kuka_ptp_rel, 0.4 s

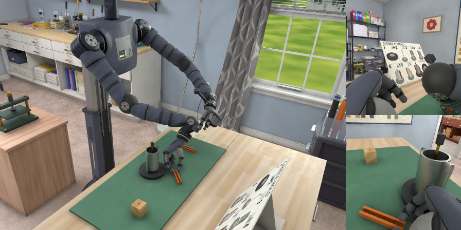R joints 39 -1 -19 46 -35 -104 155, 597 -300 22, 35 -40 -85, -69 -73 5, 4, tips 18 32 123, 16 59 123, 6 43 73, -10 41 65, -21 40 58. L joints 54 18 -77 57 -19 27 115, 623 -69 129, -9 -80 -59, -77 43 -46, 14, tips 15 -26 124, 15 -67 126, 6 -44 74, -10 -40 66, -21 -39 60. Torso joints 871. Base. Camera 1047 -1185 814, -41 78 -47, 88 48 3

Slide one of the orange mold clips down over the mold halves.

R: PTP_REL {A1 0.24, A2 -0.16, A3 0.01, A4 -0.67, A5 0.00, A6 0.26, A7 0.24}
R: GRIP(18.7)
R: SET_thumb({thumb_x -4.1, thumb_y -26.2, thumb_z 8.8})
R: SET_index({index_x -4.6, index_y 26.8, index_z 9.4})
R: SET_middle({middle_x 0.0, middle_y 0.5, middle_z 3.2})
R: SET_ring({ring_x 0.0, ring_y -0.5, ring_z 3.2})
R: SET_little({little_x -0.2, little_y -0.5, little_z 2.7})
L: PTP_REL {A1 0.01, A2 -0.16, A3 0.05, A4 -0.40, A5 0.03, A6 0.25, A7 -0.05}
L: GRIP(14.4)
